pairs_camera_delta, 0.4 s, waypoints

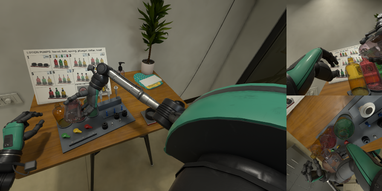R -312 56 550, -74 51 -43, 6 69 72, 51, tips 16 10 124, 21 75 125, 4 77 126, -12 78 122, -28 75 109. L -433 97 527, 5 -32 95, 23 93 30, 15, tips 15 -32 125, 24 -62 126, 6 -62 125, -10 -40 66, -22 -39 59. Base. Head -49 35. Camera 1312, 9 -77 -63

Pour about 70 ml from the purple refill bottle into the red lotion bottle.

R: position x=+0 y=-2 z=-1 rotation rx=-0.8 ry=+0.1 rz=-0.2 grip=-14 thumb thumb_x=+1 thumb_y=+33 thumb_z=-6 index index_x=+0 index_y=-18 index_z=-4 middle middle_x=+0 middle_y=-12 middle_z=-3 ring ring_x=+0 ring_y=-3 ring_z=-1 little little_x=+1 little_y=-2 little_z=+0 | L: position x=+1 y=-1 z=+0 grip=-1 thumb thumb_x=+0 thumb_y=+0 thumb_z=+0 index index_x=+0 index_y=+0 index_z=+0 middle middle_x=+0 middle_y=+0 middle_z=+0 ring ring_x=+0 ring_y=+0 ring_z=+0 little little_x=+0 little_y=+0 little_z=+0
